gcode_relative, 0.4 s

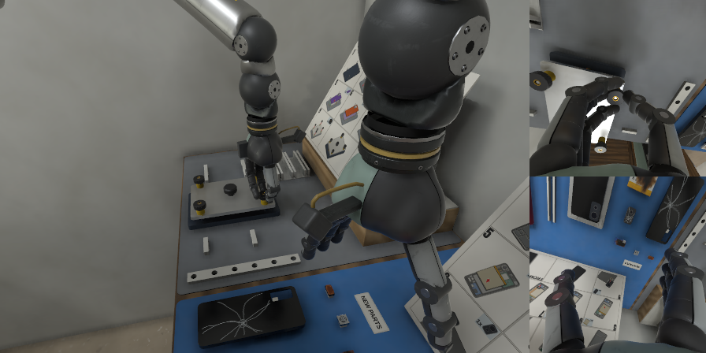R 398 -221 193, 0 0 -100, 0 100 0, 126, tips 0 -75 145, 23 74 147, 0 74 147, -23 74 147. L 503 134 67, 0 -1 -100, -24 -97 1, 19, tips 0 16 145, 23 -3 142, 0 -20 147, -23 -2 142. Base. Camera 188 -349 464, 46 71 -53, 82 -57 -5

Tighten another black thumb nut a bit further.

T2 G91 G1 X1.3 Y-2.6 Z0.2 A-0.2 B-0.1 C0.7 S3.8
